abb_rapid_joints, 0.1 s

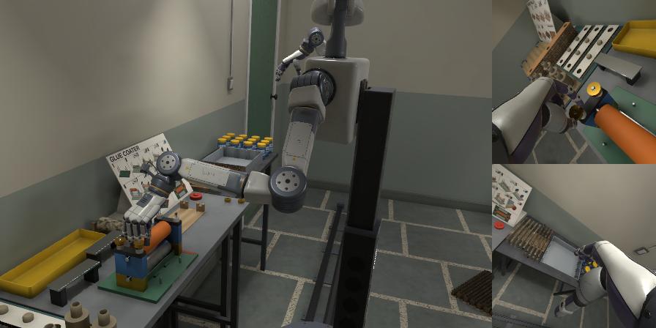R joints 2 70 52 131 87 -112 26, 340 -423 515, 0 0 -100, 100 0 0, 96, tips 15 -12 123, 21 106 124, 4 106 125, -13 107 122, -28 104 102. L joints -13 48 19 99 16 -82 67, 400 626 161, 0 0 -100, -30 -95 0, 4, tips 1 -34 124, 29 -60 125, 6 -45 69, -10 -42 62, -22 -41 56. Torso joints 901. Base. Camera -241 1412 701, 37 -88 -30, -91 -40 4
T_ROB_R: MoveAbsJ [2.0,69.9,51.7,130.6,86.7,-111.8,26.0], vmax, fine, tool0;
T_ROB_R: g_MoveTo 96.0;
T_ROB_R: Set_thumb [15.0,-12.0,123.1];
T_ROB_R: Set_index [21.1,105.7,124.2];
T_ROB_R: Set_middle [4.0,106.2,125.3];
T_ROB_R: Set_ring [-12.5,106.7,121.6];
T_ROB_R: Set_little [-28.1,104.4,102.2];
T_ROB_L: MoveAbsJ [-13.0,47.8,19.2,98.6,15.6,-81.7,66.8], vmax, fine, tool0;
T_ROB_L: g_MoveTo 3.6;
T_ROB_L: Set_thumb [0.6,-33.8,124.2];
T_ROB_L: Set_index [28.7,-60.0,125.1];
T_ROB_L: Set_middle [6.3,-44.8,69.4];
T_ROB_L: Set_ring [-10.1,-42.1,62.4];
T_ROB_L: Set_little [-21.8,-40.8,56.3];
Set_torso [901.3];
Set_base [0.0,0.0,0.0];

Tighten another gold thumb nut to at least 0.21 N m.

T_ROB_R: MoveAbsJ [2.0,70.0,51.6,130.6,86.8,-111.8,26.0], vmax, fine, tool0;
T_ROB_L: MoveAbsJ [-13.1,47.8,19.2,98.4,15.6,-81.5,66.7], vmax, fine, tool0;
T_ROB_L: g_MoveTo 5.2;
T_ROB_L: Set_thumb [-3.4,-32.5,124.3];
T_ROB_L: Set_index [32.1,-62.3,125.2];
T_ROB_L: Set_middle [6.3,-44.8,69.5];
T_ROB_L: Set_ring [-10.2,-42.1,62.5];
T_ROB_L: Set_little [-21.6,-40.8,56.4];
Set_base [0.0,0.1,0.0];
